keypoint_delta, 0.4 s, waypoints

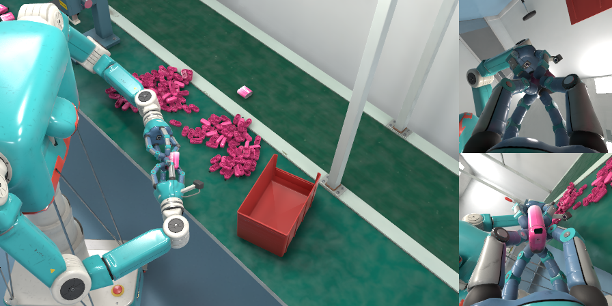R -140 1231 966, -21 -7 98, -32 95 0, 9, tips 0 -17 121, 18 0 122, 0 5 115, -5 0 115. L -140 1225 989, 32 1 -95, 90 31 31, 9, tips 0 17 121, 6 0 115, 0 -5 115, -17 0 122. Camera 1376, 3 77 63, 100 -3 0

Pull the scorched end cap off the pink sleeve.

R498502497496509500501493500t500523485i465500472m500481483r518500485 L504497503492498498509504503t500478485i480500484m500519485r534500472
